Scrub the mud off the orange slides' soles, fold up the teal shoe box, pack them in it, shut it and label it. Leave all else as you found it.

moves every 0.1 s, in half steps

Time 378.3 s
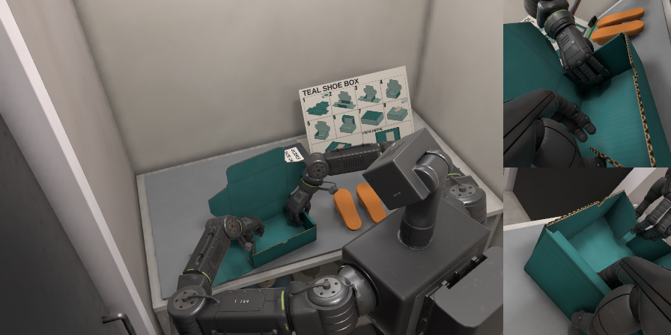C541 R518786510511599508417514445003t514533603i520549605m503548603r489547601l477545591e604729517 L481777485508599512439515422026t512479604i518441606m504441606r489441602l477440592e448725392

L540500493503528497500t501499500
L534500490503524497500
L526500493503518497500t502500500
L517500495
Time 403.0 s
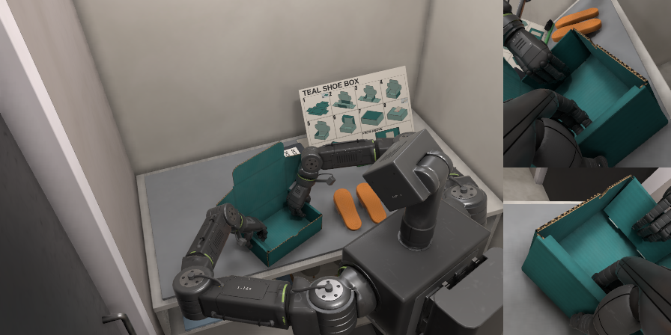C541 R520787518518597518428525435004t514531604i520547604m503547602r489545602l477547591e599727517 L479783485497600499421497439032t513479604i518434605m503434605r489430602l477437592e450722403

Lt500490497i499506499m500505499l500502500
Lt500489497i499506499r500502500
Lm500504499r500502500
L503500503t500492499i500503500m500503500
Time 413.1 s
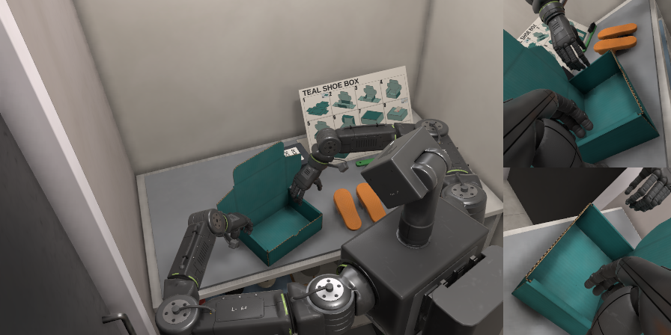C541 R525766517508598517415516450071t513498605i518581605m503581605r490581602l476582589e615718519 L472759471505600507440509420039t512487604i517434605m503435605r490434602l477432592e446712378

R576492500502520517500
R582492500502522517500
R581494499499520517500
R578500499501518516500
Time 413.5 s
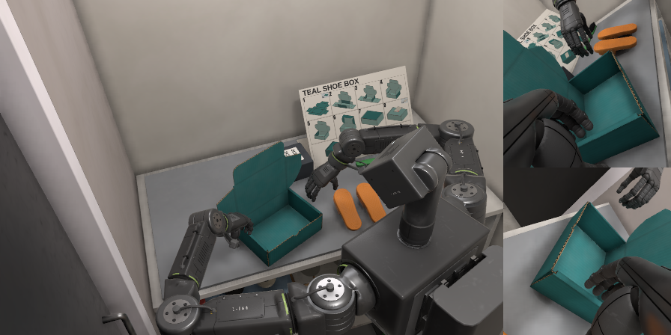C541 R538764517500598518409507460071t513498605i518581605m503581605r490581602l476582589e632718515 L472759471505600507440509420039t512487604i517434605m503435605r490434602l477432592e446712378

R572506499499518514500
R571514497501516513500
R565520497501514513500
R555526498501512510500
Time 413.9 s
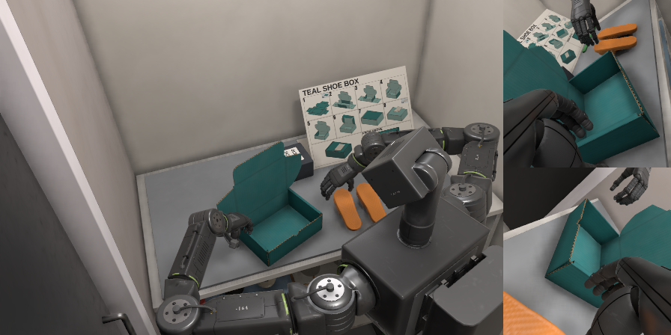C541 R549766517494598519405500469071t513498605i518581605m503581605r490581602l476582589e647718509 L472759472505600507440509420039t512487604i517434605m503435605r490434602l477432592e446712378

R541532497500510506500
R527540500500506503500
R516546499
R508552500
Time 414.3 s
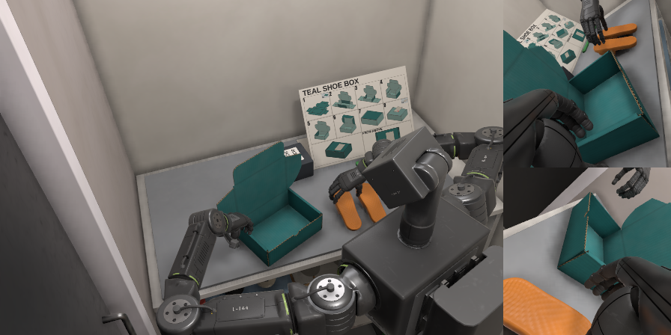C541 R554772517491598519404497473071t513498605i518581605m503581605r490581602l476582589e653719505 L472759472505600507440509420039t512487604i517434605m503435605r490434602l477432592e446712378

R504552502
R503550503
R500542503
R500534503e491506505
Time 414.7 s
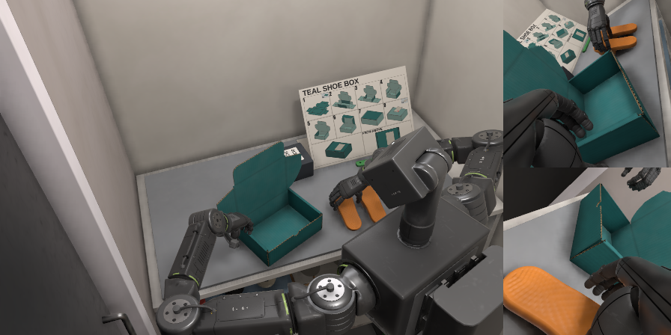C541 R555781518492598519404497473071t513498605i518581605m503581605r490581602l476582589e652721506 L472759472505600507440509420039t512487604i517434605m503435605r490434602l477432592e446712378

R499526501
R500516500
hold
hold
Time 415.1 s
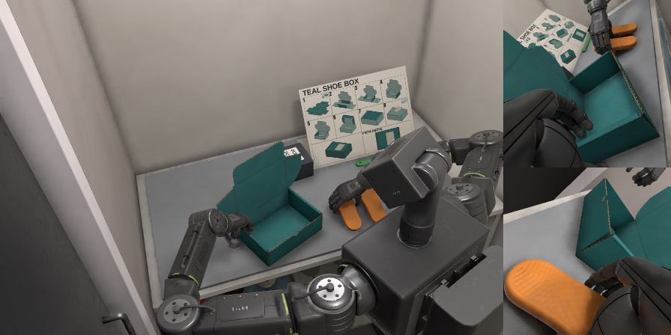C541 R555784518491598519404497473071t513498605i518581605m503581605r490581602l476582589e651722506 L472759472505600507440509420039t512487604i517434605m503435605r490434602l477432592e446712378

hold
Rt500502500i500497500m500498500r500498500l500498501
Rt500507500i500492500m500492500r500492500l500493503
Rt500511500i500489500m500489500r500489500l500490502
Rt500508501i500496501m500498500r500495500l501496501
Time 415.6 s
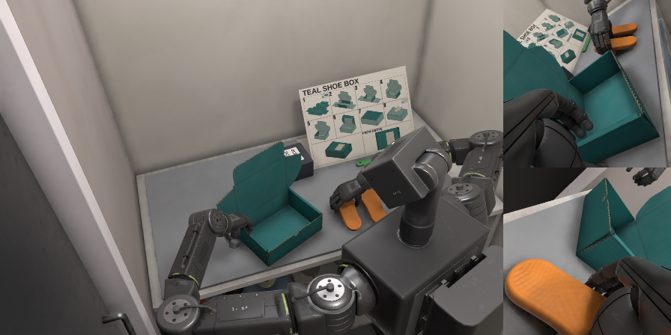C541 R555784518492598519404497473057t513504605i518573605m503574605r490574602l476575592e651722506 L472759472505600507440509420039t512487604i517434605m503435605r490434602l477432592e446712378

Rt500499500i500499500m500499500l500498500
Rt500501500i500499500m500499500l500498500
Rt500516498i499491499m500494499r500498500l500495500
Rt502531495i499484498m500491498r500496500
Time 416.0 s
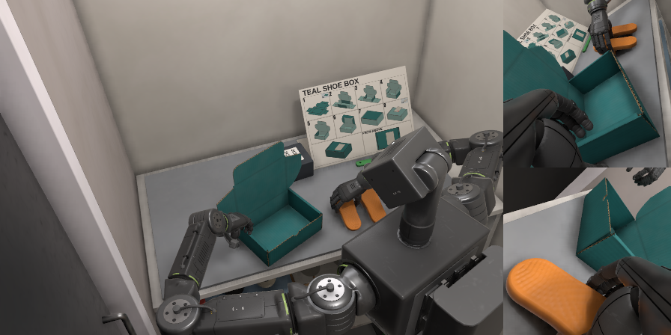C541 R555784518492598519404497473052t513507605i518571605m503572605r490573602l477571591e651722506 L472759472505600507440509420039t512487604i517434605m503435605r490434602l477432592e446712378

Rt502537491i499480497m501489498r500495500
Rt501533493i500481498m501491499l501496501
Rt500530494i500482498m501490499
Rt499524495i500485498m500491499
Rt499519497i500488499m500493499r500498500l501499500
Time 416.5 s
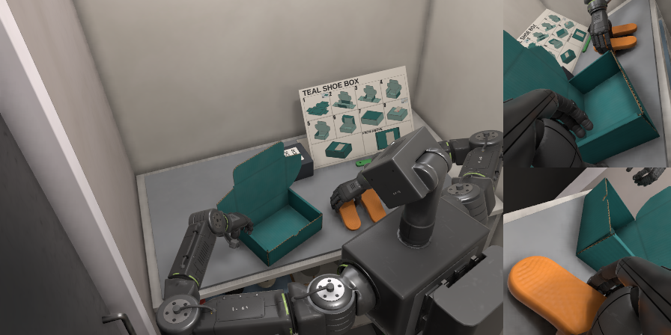C541 R555784518492598519404497473050t514508605i518571605m503570605r490571602l477570592e651722506 L472759472505600507440509420039t512487604i517434605m503435605r490434602l477432592e446712378

Rt498515498i500491499m500495499
Rt498511499i500493500m500497500r500499500
Rt498509500i500495500m500498500
Rt498508500r500500499l500499500
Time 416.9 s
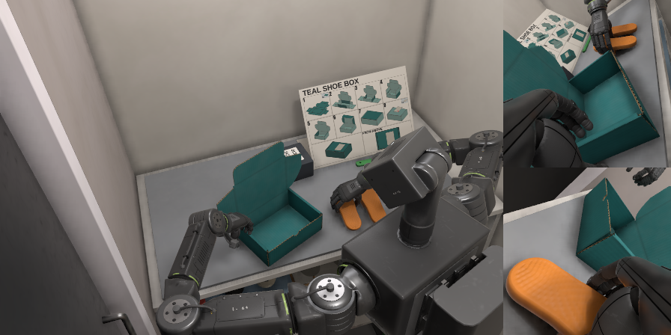C541 R555784518492598519404497473052t513506604i518570605m503570605r490571603l477570592e651722506 L472759472505600507440509420039t512487604i517434605m503435605r490434602l477432592e446712378

R500496497t499511500i500494500
R500488497t500516499i500492500m500496500r500499500
R500480497t500520498i500490499m500495499
R500472497t500520498r500498500l500498500
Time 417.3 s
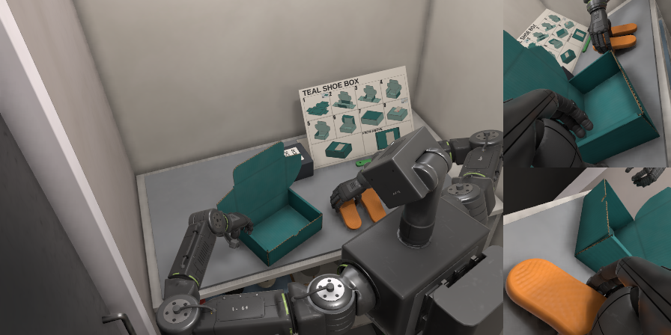C541 R555783518492598519404497473051t513506605i518570606m503570605r490571602l477571592e651721506 L472759472505600507440509420039t512487604i517434605m503435605r490434602l477432592e446712378

R499462499
R497450497t500518498
R494442497t500517498i500491499l500497500
R490436495t500516499m500496500
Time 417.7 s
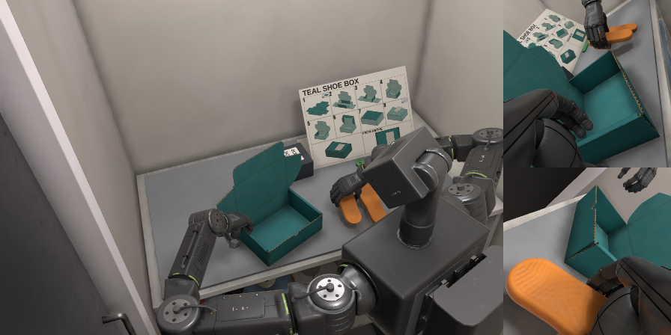C541 R554776518492598519404497473051t513506604i518570605m503570605r490571602l476570591e652719506 L472759472505600507440509420039t512487604i517434605m503435605r490434602l477432592e446712378

R486432494i500492500
R479430492500498500500t500515499i500493500m500497500l501497501
R469436490500496500500t499514499
R457444488500494500500
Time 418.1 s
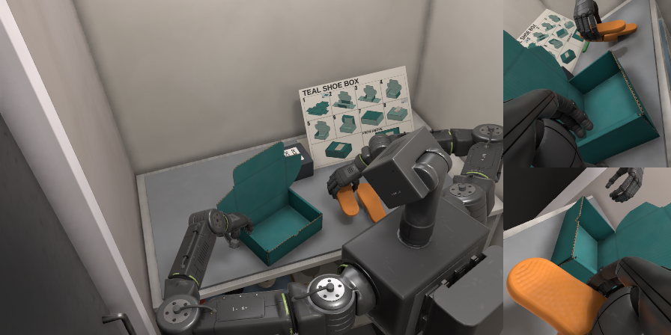C541 R551765517491598519404497472051t513506604i518570606m503570605r489570602l477569592e650717507 L472759472505600507440509420039t512487604i517434605m503435605r490434602l477432592e446712378

R441458484500492500500l500499500
R423472479499490501500e426498538
R402482473500490503500
R387488469501490501500
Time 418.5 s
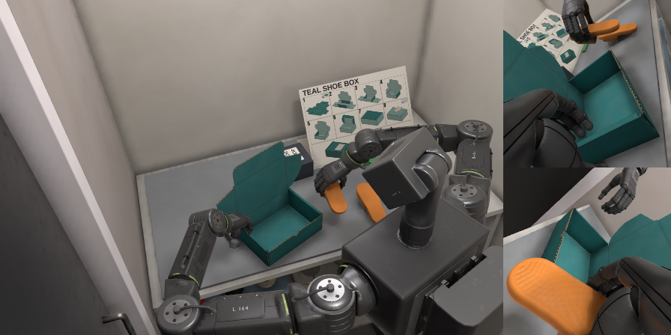C541 R539760514490598518406497467051t513506604i518570606m503570605r489570602l476570592e639717513 L472759472505600507440509420039t512487604i517434605m503435605r490434602l477432592e446713378

R375490465501490501500
R373494462500490500500
R377496461501490501500
R387498463501490501500
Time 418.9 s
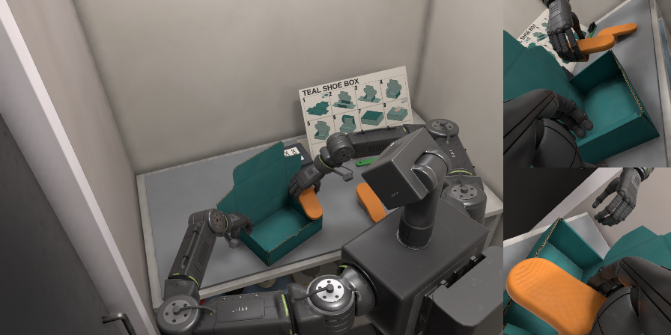C541 R518759509490598517408497462051t513506604i518570606m503570605r489570602l476570592e618718519 L472759472505600507440509420039t512487604i517434605m503435605r490434602l477432592e446713378

R397498465501490501500
R405500468501492501500e398500496
R412502470501494501500
R419502468500496503500
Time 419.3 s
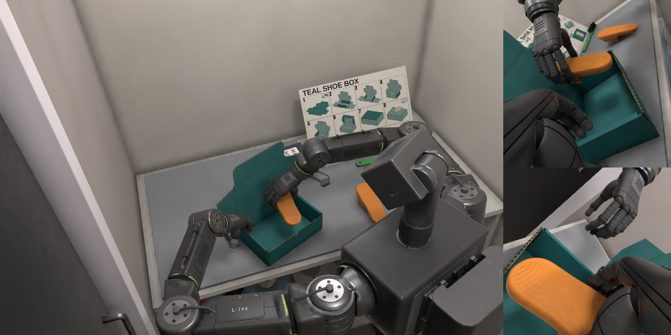C541 R501759503489598517410498457051t513506604i518570606m503570605r489570602l476570592e600719518 L472759471505600507440509420039t512487604i517434605m503435605r490434602l477432592e446713378

R428502469500496503500
R436500472
R451500477
hold
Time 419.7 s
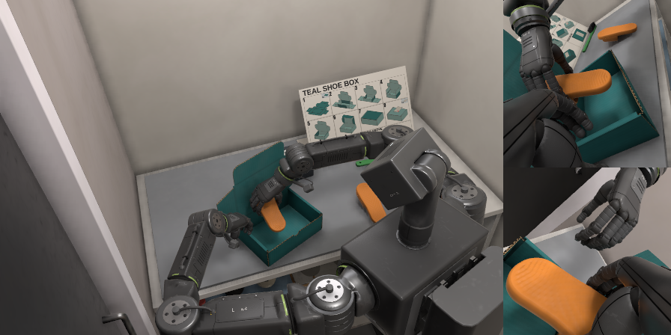C541 R490759499488598517410497456051t513506604i518570606m503570605r489570602l476570592e588719516 L472759471505600507440509420039t512487604i517434605m503435605r490434602l477432592e446713378

R490498493
hold
hold
hold
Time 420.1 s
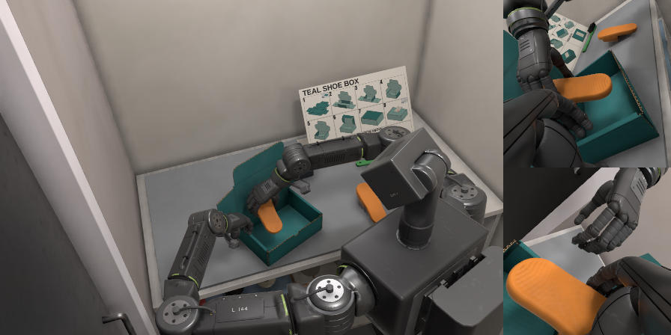C541 R488759498488598517410497456051t513506604i518570606m503570605r489570602l476570592e587719515 L472759471505600507440509420039t512487604i517434605m503435605r490434602l477432592e446713378

hold
hold
hold
R506498500
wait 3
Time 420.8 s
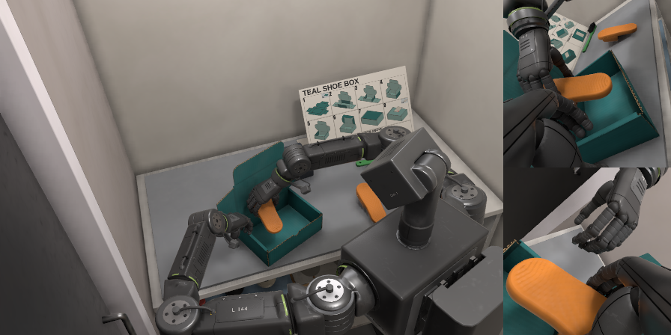C541 R488759498488598517410497456051t513506604i518570606m503570605r489570602l476570592e587719516 L472759471505600507440509420039t512487604i517434605m503435605r490434602l477432592e446713378

hold
R503510500
R504524499
R506540497
R504552496
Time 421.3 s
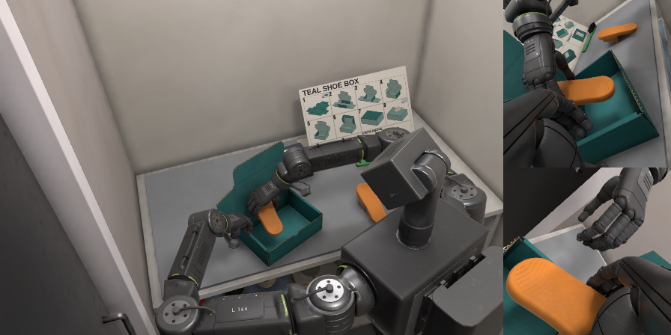C541 R488762498488598517410496456051t513506604i518570606m503570605r489570602l476570592e587721515 L472759471505600507440509420039t512487604i517434605m503435605r490434602l477432592e446713378

R504558496
R504560496e497524494
R503560497
R503558500
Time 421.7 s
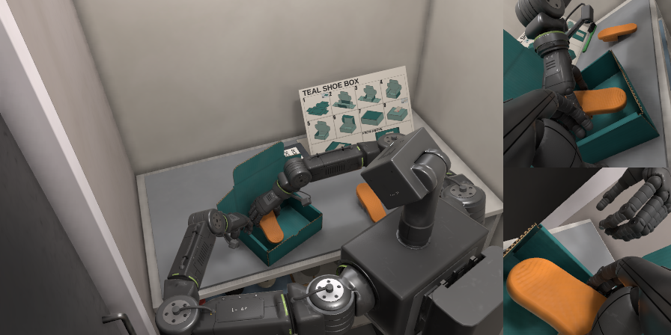C541 R489772498488598517410497456051t513506604i518570606m503570605r489570602l476570592e587726515 L472759471505600507440509420039t512487604i517434605m503435605r490434602l477432592e446712378

R503556500
R503548500
R503538500
R503526500
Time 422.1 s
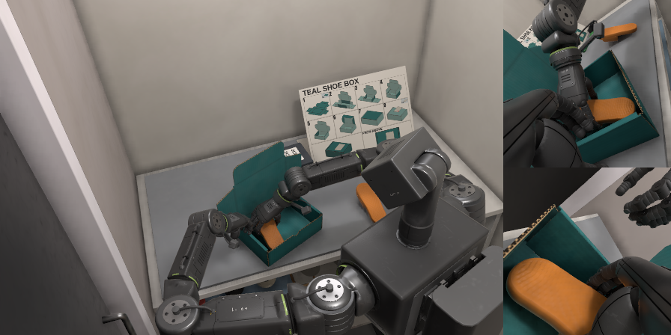C541 R488781498488598517410497456051t513506604i518570606m503570605r489570602l476570592e587730513 L472759471505600507440509420039t512487604i517434605m503435605r490434602l477432592e446712378

R504518499t498514499r500499500l501498500
R503510500
R503506500
hold
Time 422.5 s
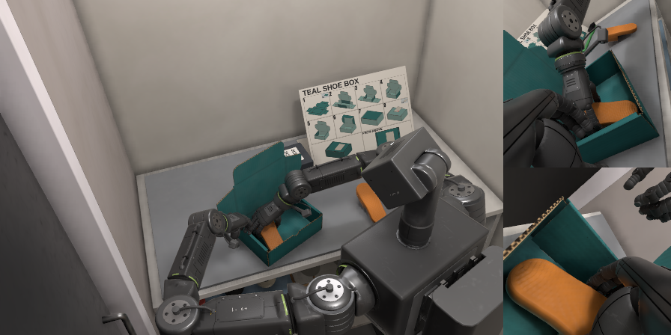C541 R489784498488598517410497456051t512506604i518570606m503570605r489571602l477570591e587731513 L472759471505600507440509420039t512487604i517434605m503435605r490434602l477432592e446712378

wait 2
Rt499511500i500495500
Rt500504500i500498500m500499500r500499500l500499500
Rt500499500i500501500m500501500r500501500l500501500
Rt500499500m500502500r500502500l500502500
Rt500499500i500502500m500502500r500503500
